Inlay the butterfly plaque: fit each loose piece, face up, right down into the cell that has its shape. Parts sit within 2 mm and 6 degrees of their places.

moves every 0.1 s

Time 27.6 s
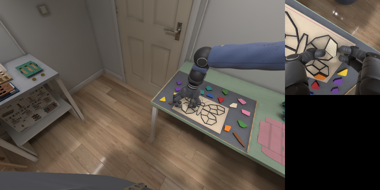C548 R567668377499600500402499521037t500469659i515529660m485529660e644538315

R477491511500516499500e483500514
R467495516500523499500e473506522
R458498521500529500500e468512525
R455500523500532500500e465516526
R458502521500530500500e462506525
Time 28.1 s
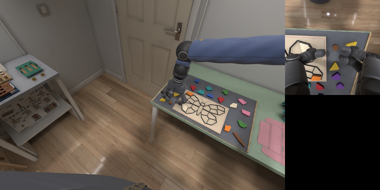C548 R548668387500600500424500565037t500469659i515529660m485529660e630542326

R464503519500526500500e465499521
R472504514500521500500e474505515
R480504509501515500500e482509510
R488503505501508500500e492508505
R494501503501504500500
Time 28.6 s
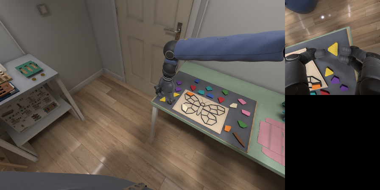C548 R537670394500600500447500585037t500469659i515529660m485529660e617544334

R497500501
R498500500500500500500
hold
R499499499
hold
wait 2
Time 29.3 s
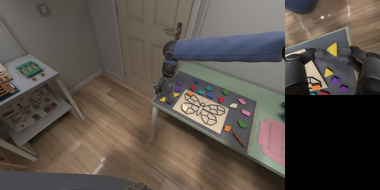C548 R537670394500600500448500585037t500469659i515529660m485529660e617544334

R499500499
R499502499
R499504499
R499505499
R499505499
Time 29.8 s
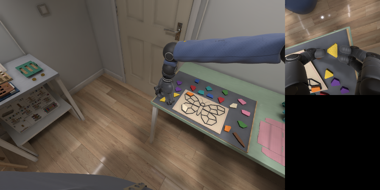C548 R537673394500600500448500585037t500469659i515529660m485529660e617546334

R499504500
R499503500
R499502500
R499501500
hold
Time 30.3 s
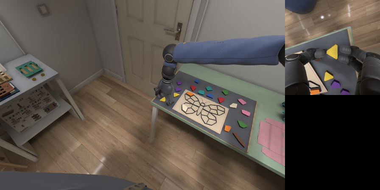C548 R537674394500600500448500585037t500469659i515529660m485529660e616547334

R499499499
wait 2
Rt500507500i500495500m500495500
hold
Ri500495500m500495500
Ri500495500m500495500
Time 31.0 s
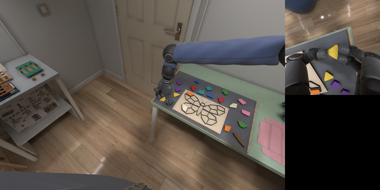C548 R537674394500600500448500585027t500475659i515524660m485525660e616547334

Rt500497500i500495500m500500499
Ri500495500
Rt500500499i500500499m500499499
Rt500503499i500499499m500497500
Rt500504499
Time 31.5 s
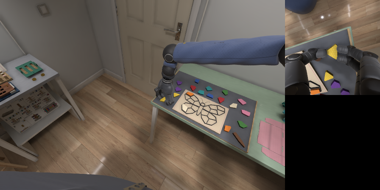C548 R537674394500600500448500585026t500474658i515521660m485524660e616547334

Rm500497500
Rt500504499i500498500
R499498500m500496499
R499495500i500497499
R502492500500498500500t500504498
R509489501500494500500
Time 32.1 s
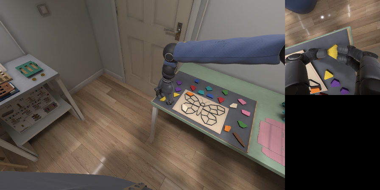C548 R537673394500600500447500584025t500474659i515521660m485523660e617546334

R519487502500489499500
R532486503499482499500e514481491
R544487505499476499500e518478488
R553490507499471498500e520479486
R555494508499470498500e518483487
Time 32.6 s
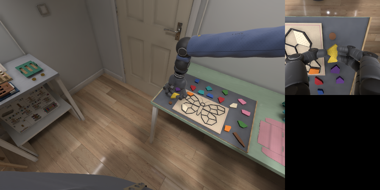C548 R557666396502600499419502559025t500474659i515521660m485523660e626535328

R549500507499473498500e515489489
R541502506500477498500e511493492
R530504503500483498500e507497495
R519503502500489499500
R510502501500494499500
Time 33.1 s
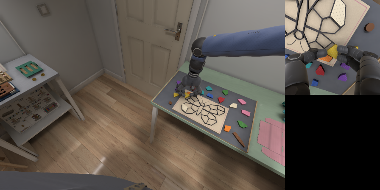C548 R578668399504600499403504524025t500474659i515521660m485523660e632531323

R504500500500497499500
hold
hold
hold
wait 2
R499500500501500501500
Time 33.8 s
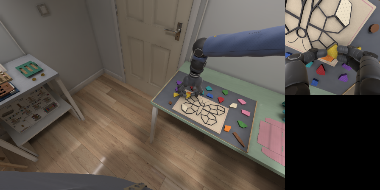C548 R579669399505600499402505522025t500474659i515521660m485523660e632531323

R500502499502499504500
R501503499502499506500
R501503499
R499502500
R497501500
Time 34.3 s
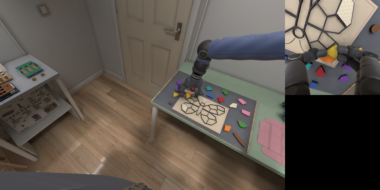C548 R579671399499600501402498521025t500474659i515521660m485523660e636533320

R498501500
R499501499
R499499499
hold
R499498500
hold
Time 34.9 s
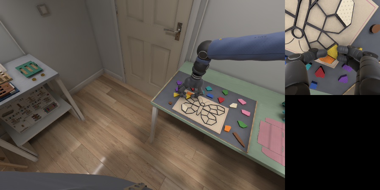C548 R579671399499600501402498521025t500474659i515521660m485523661e637534320

Rm500495498
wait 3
R499499500500500501500
hold
R499500499500500501500
hold
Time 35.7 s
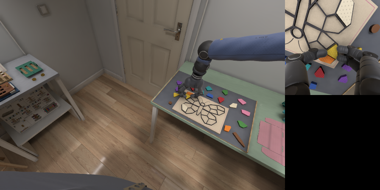C548 R579671399497600501402497520025t500474659i515521660m485523660e637534320

R499501499
hold
hold
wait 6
Rt500502499i500498499m500497498
R499499500t500501500i500499500m500499500
